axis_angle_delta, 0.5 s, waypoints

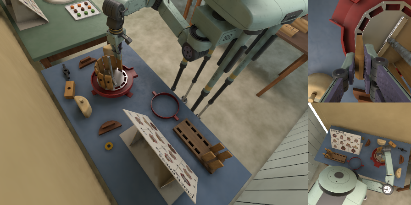R 600 -182 210, 0 0 -100, 86 51 0, 11. Base. Camera 804 453 840, -33 -39 -86, -87 47 12

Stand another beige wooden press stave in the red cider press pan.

position: -0.1 0.1 -0.7; rotation: 0.02 0.45 -0.89 0.4; gripper: 0.0
base: 0.0 0.0 0.0
